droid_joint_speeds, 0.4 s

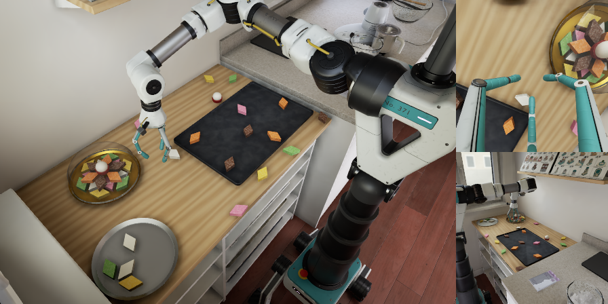R joints 54 103 -77 93 -82 62 -102, 344 -611 82, 10 1 -100, 2 -100 -1, 58, tips 0 -36 200, 30 18 200, -31 18 199. Torso joints 439. Base. Camera 699 83 915, -48 -47 -74, -70 71 0

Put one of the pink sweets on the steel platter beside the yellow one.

[0.10, 0.07, -0.24, -0.43, 0.17, 0.04, -0.41, 0.67, 0.000, 0.000, 0.000, 0.000, 0.000, 0.000, 0.000, 0.000, 0.000, 0.009, 0.000, 0.000, 0.000]
